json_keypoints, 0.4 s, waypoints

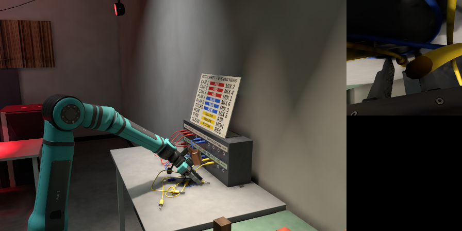R 707 290 16, 69 -24 -68, 33 94 0, 32. Camera 386 -944 604, 15 97 -20, 99 -16 -1
{"arm": {"points": [624.1, 319.0, 98.1, 698.2, 265.0, 16.4, 715.8, 314.4, 16.5]}}

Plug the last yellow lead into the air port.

{"arm": {"points": [624.6, 318.8, 97.5, 703.4, 277.9, 15.8, 711.6, 301.1, 15.8]}}
